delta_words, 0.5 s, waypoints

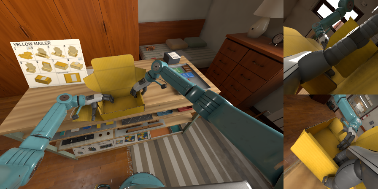R -14 477 424, -4 99 14, -97 0 -25, 18, tips 16 38 123, 21 70 125, 4 72 124. L -210 511 381, 52 82 23, -77 57 -29, 59, tips 122 0 32, 20 -72 126, 6 -75 127. Base. Head -4 48. Camera 1332, 0 74 67, 100 0 0

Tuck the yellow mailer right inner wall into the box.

R left 2 down 1 away 1 tipaway 0 close 17t502522490i500482495m500496499 L right 2 down 19 near 4 tipnear 2 tipleft 1 close 14t500500500i500501500m500508500 B500500500
